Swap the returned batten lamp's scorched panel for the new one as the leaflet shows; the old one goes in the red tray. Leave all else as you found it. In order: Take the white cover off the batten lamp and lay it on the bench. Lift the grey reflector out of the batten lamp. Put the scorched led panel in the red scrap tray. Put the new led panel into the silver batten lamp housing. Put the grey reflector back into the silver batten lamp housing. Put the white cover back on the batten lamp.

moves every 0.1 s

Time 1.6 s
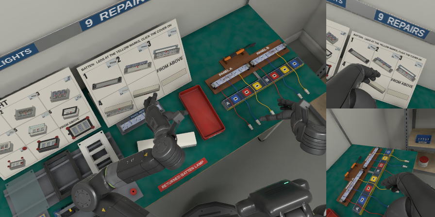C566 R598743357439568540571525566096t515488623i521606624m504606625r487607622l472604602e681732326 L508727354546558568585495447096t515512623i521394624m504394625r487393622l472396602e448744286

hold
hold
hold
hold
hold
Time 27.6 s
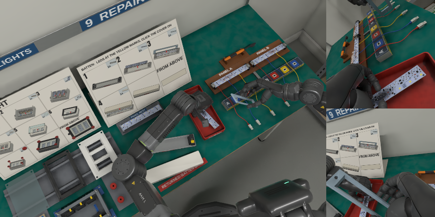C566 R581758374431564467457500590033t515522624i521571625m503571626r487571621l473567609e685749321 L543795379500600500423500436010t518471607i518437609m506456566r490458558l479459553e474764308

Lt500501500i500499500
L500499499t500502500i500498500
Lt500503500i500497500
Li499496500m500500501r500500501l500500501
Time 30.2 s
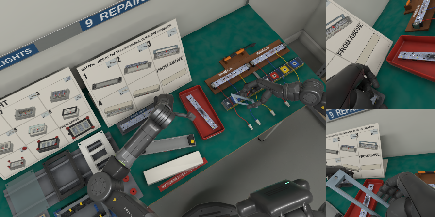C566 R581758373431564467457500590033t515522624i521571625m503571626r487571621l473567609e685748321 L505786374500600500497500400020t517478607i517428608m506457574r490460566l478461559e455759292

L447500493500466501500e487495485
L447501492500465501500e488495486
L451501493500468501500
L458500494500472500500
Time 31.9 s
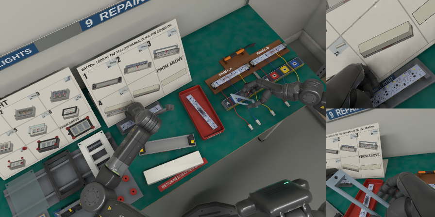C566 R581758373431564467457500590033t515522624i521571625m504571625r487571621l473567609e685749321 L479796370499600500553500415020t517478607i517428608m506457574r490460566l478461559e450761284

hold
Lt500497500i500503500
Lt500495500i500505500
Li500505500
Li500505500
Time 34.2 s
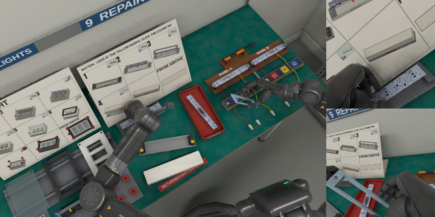C566 R581758373431564467457500590033t515522624i521571625m504571626r487571621l473567609e685749321 L479790370499600500552500415009t517470607i518437608m506455566r490458558l478460553e450759284

L506482493500517500500e492489491
L508490491500525500500
L510495489500530499500
L510499488500532499500
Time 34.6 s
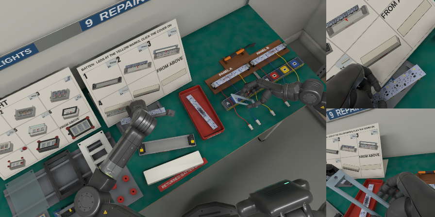C566 R581757373431564467457500590033t515522624i521571625m504571626r487571621l473567609e685748321 L483786367499600500525500403009t517470607i518437608m506455566r490458558l478460553e446756279

L511498487500533499500
L511499487500534500500
L511498488500533500500
L511498488500533499500
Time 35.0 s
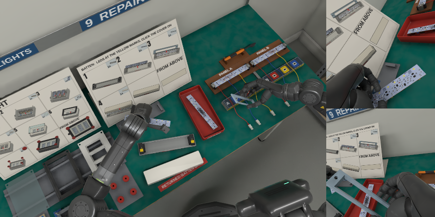C566 R581758373431564467457500590033t515522624i521571625m504571626r487571621l473567609e685748321 L487785363499600500480500402009t517470607i518437608m506455566r490458558l478460553e443755273

L511499488500533499500
L511499488500533500500
L511499488501533500500
Rt501511498m500496499 L511498488500533500500
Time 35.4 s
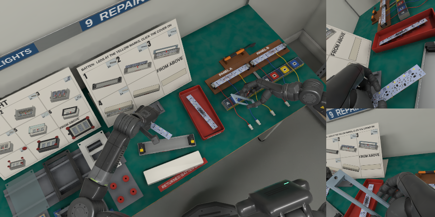C566 R581758373431564467457500590033t515522624i521571625m504571626r487571621l473567609e685748321 L491785358499600500439500421009t517470607i518437608m506455566r490458558l478460553e443755272

L511499487500534500500
L511498488500534500500e505501512
L511498488500534499500e506501515
L511498489500533500500e508501517
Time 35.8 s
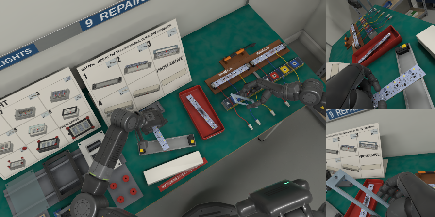C566 R581758373431564467457500590033t515522624i521571625m504571626r487571621l473567609e685749321 L495785354500600501410500456009t517470607i518437608m506455566r490458558l478460553e445756277

L510499489500533500500
L509499490500533500500
L508499491499533500500
L508499492500533500500
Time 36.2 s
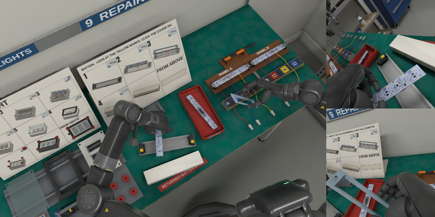C566 R581758373431564467457500590033t515522624i521571625m504571626r487571621l473567609e685749321 L499785350500600500400500499009t517470607i518437608m506455566r490458558l478460553e449757284

L507499492500533500500
L507499492500533500500
L507499492500533501500e514492522
L508499492500533501500e510482520
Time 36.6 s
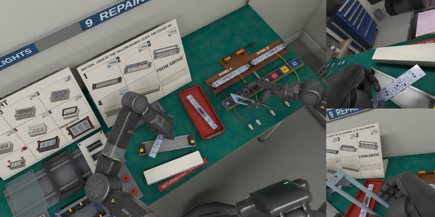C566 R581758373431564467457500590033t515522624i521571625m504571626r487571621l473567609e685749321 L502785347500600501410500544009t517470607i518437608m506455566r490458558l478460553e455757293

L508499492500533500500e508475518
L507498492499533500500e509473518
L507498492500533500500e510472517
L507499491500533500500e511471516
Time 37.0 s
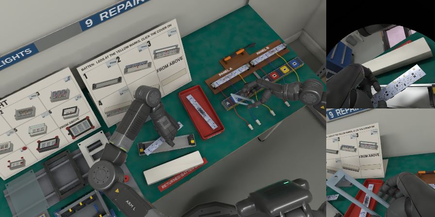C566 R581758373431564467457500590033t515522624i521571625m504571626r487571621l473567609e685749321 L505785345500600500438500579009t517470607i518437608m506455566r490458558l478460553e458746299

L507501492500531500500e511473514
L506504493500529500500e512478513
L504509495500524500500e511484511
L501513497500517500500e508488508
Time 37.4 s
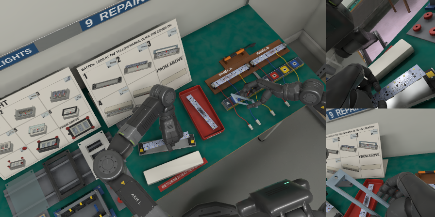C566 R581757373431564467457500590033t515522624i521571625m504571626r487571621l473567609e685748321 L507787342500600500473500596009t517470607i518437608m506455566r490458558l478460553e462737304

L500512498500510500500e506493506
hold
L500500499
L500499499500500500500
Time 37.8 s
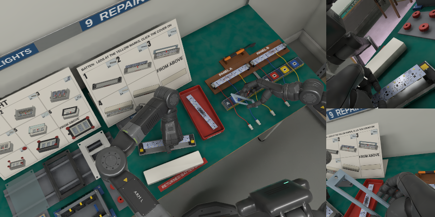C566 R581757373431564467457500590033t515522624i521571625m504571626r487571621l473567609e685749321 L507790342500600500482500598009t517470607i518437608m506455566r490458558l478460553e463735305

hold
L500500499
L500502499501500500500
L500505499e501496501
L501507499502501500500e501494501
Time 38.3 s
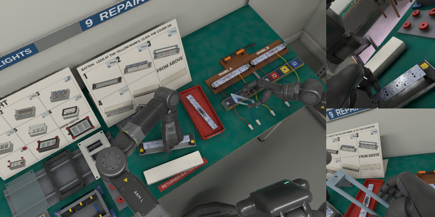C566 R581758373431564467457500590033t515522624i521571625m504571626r487571621l473567609e685749321 L507791342500600500482500598009t517470607i518437608m506455566r490458558l478460553e463735305

L501507499e501495501
L501506499e501499501
L500506499
L500505499
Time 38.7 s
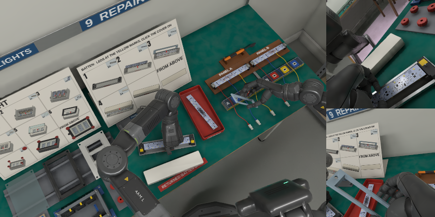C566 R581758373431564467457500590033t515522624i521571625m504571626r487571621l473567609e685749321 L508794342500600502483498599009t517470607i518437608m506455566r490458558l478460553e464734306

L499504499i501503499
L500502499t500499500i500501500
Lt500501500i500499500
Lt500502500
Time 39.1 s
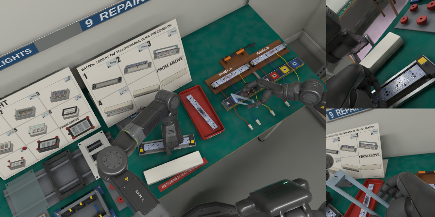C566 R581758373431564467457500590033t515522624i521571625m504571626r487571621l473567609e685749321 L508796342500600502483498599010t517471607i518437608m506455566r490458558l478460553e464735306

Lt500503500i500498500
Lt500503500i500497500
Lt499505500i499493500m500500501r500500501l500500501
Lm500501505r500502503l500500502
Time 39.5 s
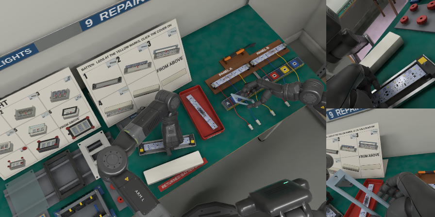C566 R581758373431564467457500590033t515522624i521571625m504571626r487571621l473567609e685749321 L508796342500600502483498599018t517476607i517431608m506456566r490458559l478460554e464735306

Lm500500506r500503504
Lm500500505l500500502
Lm500500503r500500502
Lm500501502r500500502l500500502
hold
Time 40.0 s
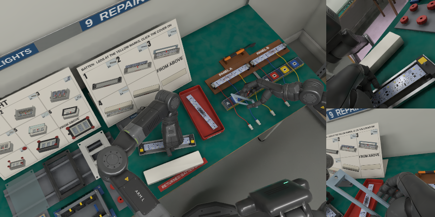C566 R581758373431564467457500590033t515522624i521571625m504571626r487571621l473567609e685749321 L508796342500600502483498599020t517477607i517429608m506457574r490461564l478460557e464735306

Lm500500501r500500502l500500502
Lr500499502l501501503
Ll501501502
L499495499
L499487499
L498479499501497500500
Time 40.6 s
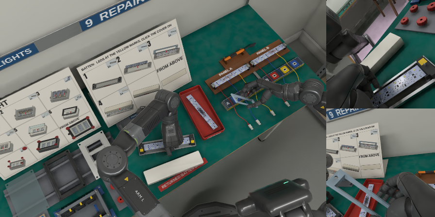C566 R581758373431564467457500590033t515522624i521571625m504571626r487571621l473567609e685749321 L508794342500600502483498599020t517477607i517429608m506456574r490460566l479461560e463734306

L495475499500493500500
L489476499500485500500t499505500i499495500
L482479499499475500500t498511505i498489505e484491483
L476483499499468499500t498514512i498485513e479493477
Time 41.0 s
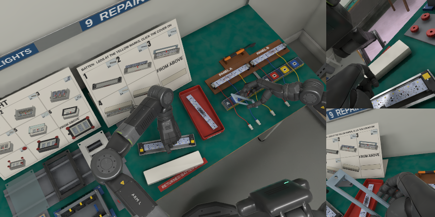C566 R581758373431564467457500590033t515522624i521571625m504571626r487571621l473567609e685749321 L504785342500600502465498594028t516483608i516423610m506456574r490460566l479461560e459731301

L473484499499464499500t499514515i499485516e477495473
L473485498499463499500t500516511i500485510e476498470
L475486498499463500500t503517505i501486503e478499470
L477489496498463500500t502514501i501488499e479499468
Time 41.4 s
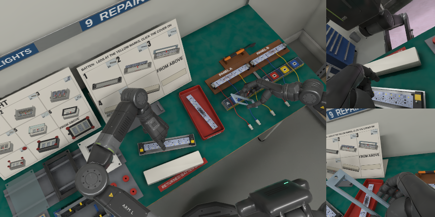C566 R581758373431564467457500590033t515522624i521571625m504571626r487571621l473567609e685749321 L493780342500600500424500565061t515504624i515401625m506456574r490460566l479461560e450729290

L480491494497463500500t500508499e481498468
R493501496501501498500 L481494493497463500500
R479505490502502494500 L482495492497463500500
R464509484504503489500 L482496492496463499500
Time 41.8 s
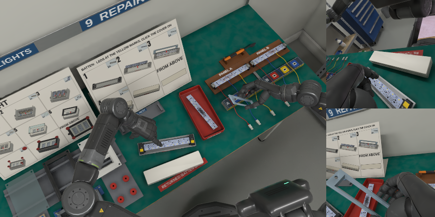C566 R578759372433567468458501591033t515522624i521571625m504571626r487571621l473567609e684748323 L486777339501600496402501521071t516512623i515395624m506456574r490460566l479461560e443729276

R453512479505504485500 L482496491496463499500
R447513476506505484500t499511498m500496498 L482496492496463499500
R446513476506505483500 L482496492496463500500
R446514476506505483500 L483496492496463500500e492501462
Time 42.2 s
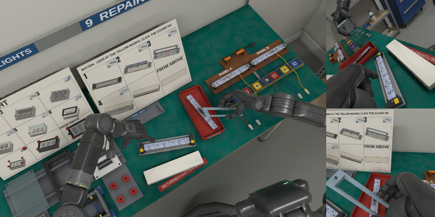C566 R558765364447582477463503593033t515522624i521571625m504571625r487571621l473567609e669745335 L479776336505600492405502470071t516512623i515395624m506456574r490460566l479461560e438731261

R447514477506505483500 L484495491496463499500e494501462
R446515476506505484500 L485495492495464496500
R446515475506505484500 L486496493493467491500
R447515476506505483500 L488497495492470485500
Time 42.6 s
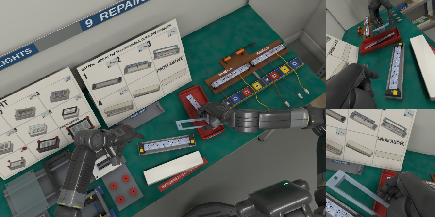C566 R538771355465593486470503595033t515522624i521571625m504571625r487571621l473567609e640739345 L473775333515598489430503429071t516512623i515395624m506456574r490460566l479461560e436733247

R447514477506505483500 L490498495491472480500
R447515476506505483500 L491498495490474477500
R446515475506504484500 L492498494490474475500
R453516478505504486500 L492498495490474475500
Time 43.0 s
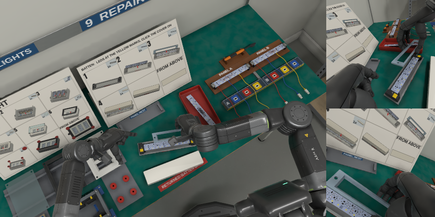C566 R517778347487599495477502597033t515522624i521571625m504571625r487571621l473567609e607733344 L470774332548587488462508408071t516512623i515395624m506456574r490460566l479461560e436736239

R463517483504503489500 L493499494491474476500
R477518489503502493500 L494499494491476478500
R490517494 L496499495492478480500
R499513498 L497499496494484485500
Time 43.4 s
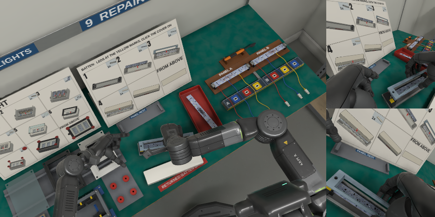C566 R506785342499600500480500598033t515522624i521571625m504571625r487571621l473567609e590734337 L468773330574567499497503400071t516512623i515395624m506456574r490460566l479461560e437738229

R501506500500500500500
hold
hold
hold
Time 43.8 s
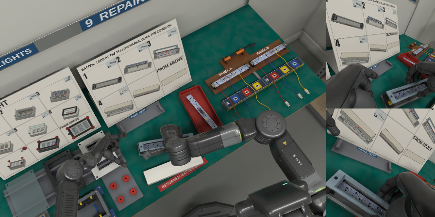C566 R506787342499600500480500598033t515522624i521571625m504571625r487571621l473567609e589735337 L467773330579562503504500400071t516512623i515395624m506456574r490460566l479461560e438738227

hold
R502498499
L502497499
R502497499t501511498m501496499
hold
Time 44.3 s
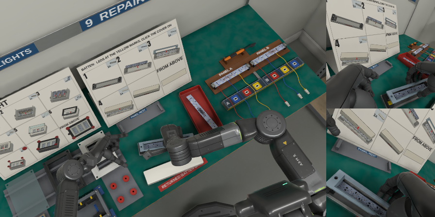C566 R507787342499600500480500598033t515522624i521571625m504571625r487571621l473567609e590735337 L468773330579562503503500400071t516512623i515395624m506456574r490460566l479461560e438738227

hold
hold
R501500500
R501502500
R501504500
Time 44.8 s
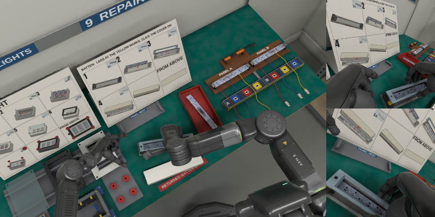C566 R507788342499600500480500598033t515522624i521571625m504571625r487571621l473567609e590735337 L468773330579562503503500400071t516512623i515395624m506456574r490460566l479461560e438738227

R501504499501501500500
R501504499
R501504499
R501504499
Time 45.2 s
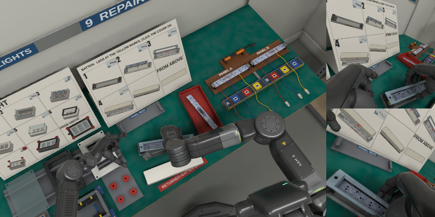C566 R507790342499600500481500598033t515522624i521571625m504571625r487571621l473567609e589736337 L468773330579562503503500400071t516512623i515395624m506456574r490460566l479461560e438738227

R501503499
R502503499
R501502499t500508498i500496499m500497499
R501501499t500503500i500499500m500499500r500499500
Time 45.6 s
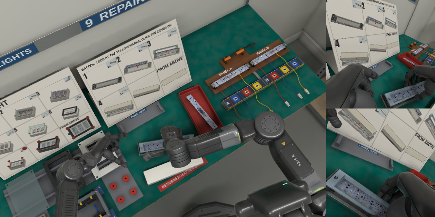C566 R507791342499600500481500598034t515522624i521571625m504571625r487571621l473567609e589737337 L468773330579562503503500400071t516512623i515395624m506456574r490460566l479461560e438738227

Rt500499500i500501500m500501500r500501500l500501500
Rt500499500i500501500m500501500r500502500l500502500
Rt500498500i500502500m500502500r500502500l500503500
Rt500498500i500502500m500503500r500503500l500503500
Rt500495500i500505500m500506500r500506500l500507500
Ri500505500l500510500
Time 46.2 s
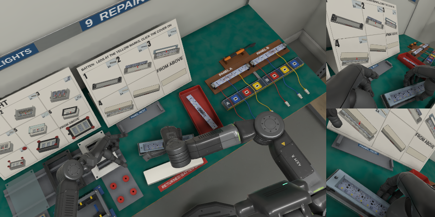C566 R507791342499600500481500598042t515518624i521575625m504575625r487575621l473572609e589737337 L468773330579562503503500400071t516512623i515395624m506456574r490460566l479461560e438738227

Rl500509500
Rt500499500
hold
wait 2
R501491500t500495500i500505500m500505500r500506500l500504500
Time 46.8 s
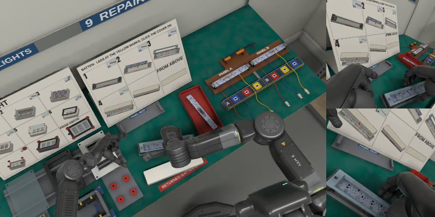C566 R507791342499600500481500598048t515515624i521578625m504578625r487578621l473581609e589737337 L468773330579562503503500400071t516512623i515395624m506456574r490460566l479461560e438738227

R502483499500500501500t500489500i500511500m500511500r500511500l500510499
R504479494499499506500r500510500
R506482488497497511500
R508488481495495518500
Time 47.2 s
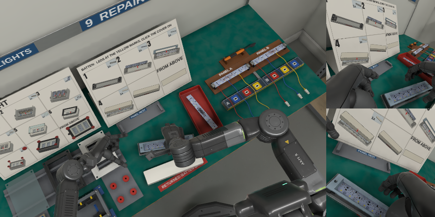C566 R507785340492600499480500598069t515505624i521589625m504589625r487589622l472591608e593734339 L467773330579562503503500400071t516512623i515395624m506456574r490460566l479461560e438738227

R509494475494494524500l500501500
R511498471494493528500
R511499470493493529500
R511500470493493529500e540541505
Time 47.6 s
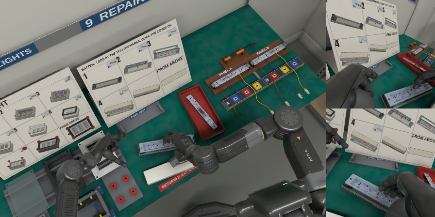C566 R509783330459591489471499596070t515504624i521589625m504589625r487590621l472592608e609743344 L468773330579562503503500400071t516512623i515395624m506456574r490460566l479461560e438738227

R510500470493493528500
R509500473494494525500
R507499478494495521500
R505500486496497513500
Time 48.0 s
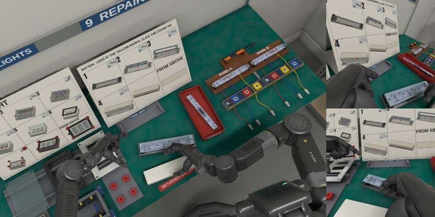C566 R512783319432570478464496593070t515504624i521589625m504589625r487590621l472592608e622759343 L468773330578562503503500400071t516512623i515395624m506456574r490460566l479461560e438738227

hold
R501499498500499501500 L501499500
hold
hold
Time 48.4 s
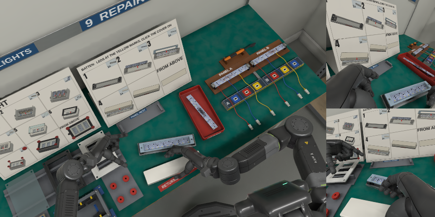C566 R512783317430567476463495593070t515504624i521589625m504589625r487590621l472592608e624762343 L468773330579562503503500400071t516512623i515395624m506456574r490460566l479461560e437738227

R501503500501500495500
R500506501502499490500
R499509501503498485500
R500511501504498483500
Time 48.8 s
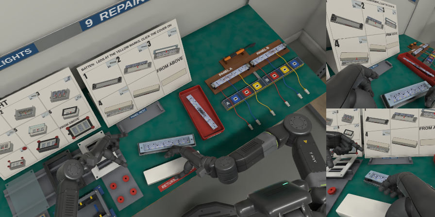C566 R512785318438575476462497592070t515504624i521589625m504589625r487590621l472592608e621757344 L468773330578562503503500400071t516512623i515395624m506456574r490460566l479461560e437738227

R500511500504498485500
R501512501503499489500
R501511500
R501509500500500498500
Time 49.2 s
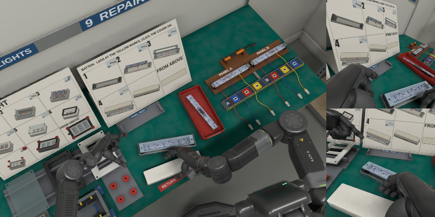C566 R512791318451584479460500592070t515504624i521589625m504589625r487590621l472592608e616753344 L468773330579562503503500400071t516512623i515395624m506456574r490460566l479461560e437738227

hold
R501501499
hold
Rt500506500i500494500m500494500r500494500l500495501
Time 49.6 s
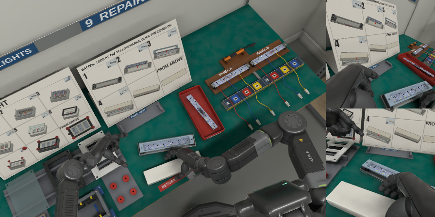C566 R512792318451585478460500592069t515504624i521589625m504589625r487590621l472592608e616753344 L468773330578562503503500400071t516512623i515395624m506456574r490460566l479461560e437738227

Rt500512500i500489500m500489500r500488500l500489501
Rt500512500i500488500m500488500r500488500l500488500
Rt500511500i500489500m500489500r500488500l500489500
Rt500497500i500499500m500495500r500495500l500496500
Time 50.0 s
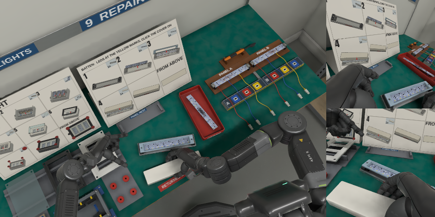C566 R512792318451585478460500592048t515513625i521577626m504577626r488576622l472576609e616753344 L468773330579562503504500400071t516512623i515395624m506456574r490460566l479461560e437738227

Rt500507499i500497499m500499499r500499500l500497500
Rt501525495i500490498m500497498r500499500
Rt503540489i499482496m500492497r500497499
Rt503540487i499479495m500490497r500496499
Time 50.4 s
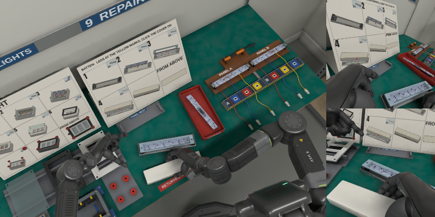C566 R512792318451585478460500592046t516516624i521577625m504577625r487576621l472575609e616753344 L468773330579562503504500400071t516512623i515395624m506456574r490460566l479461560e437738227

Rt503541487i499476495m500487497r500495499l500497500
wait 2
Rt502539488i500477495
Rt502536489i500479495m501489497r501496500
Rt501534491i500481496m501490498l501498500
Rt501532492i500482496r500497500
R500500500t500531492m500491498
Rt500530493i500483497
Rt500529493l500499500
R501500499i500484497
Rm500492498
R501499499t500531492i500483497m500491498
